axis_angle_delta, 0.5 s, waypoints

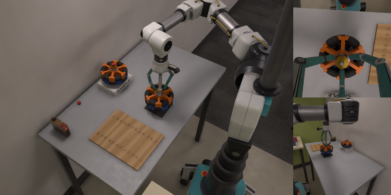R 427 -109 930, 0 0 -100, 60 80 0, 42, tips 0 -28 199, 24 14 200, -23 13 200. Base. Camera 102 744 1931, 27 -59 -76, -91 -42 0

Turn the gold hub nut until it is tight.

position: 0.0 0.0 0.0; rotation: -0.35 -0.15 -0.93 0.9; gripper: 3.4; thumb: 0.0 0.4 0.0; index: -0.5 -0.3 -0.1; middle: 0.4 -0.2 0.0
base: 0.0 0.0 0.0
